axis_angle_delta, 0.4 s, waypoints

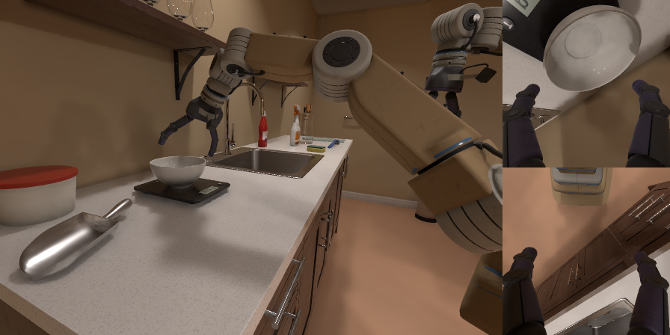R 279 55 1095, 0 0 -100, 0 100 0, 126, tips 0 -74 146, 0 74 147. L 560 606 1036, 44 35 -83, -20 93 30, 125, tips 0 70 146, 0 -72 147. Camera -121 669 1137, 91 -34 -23, -34 -94 3

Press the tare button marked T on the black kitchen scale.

right position: 0.0 0.0 0.0; rotation: 0.73 -0.68 0.10 0.1
left position: 0.0 -2.6 -0.2; rotation: 0.38 0.31 -0.87 28.7; gripper: 10.0; thumb: 0.0 -1.1 -0.1; index: 0.0 1.7 0.0
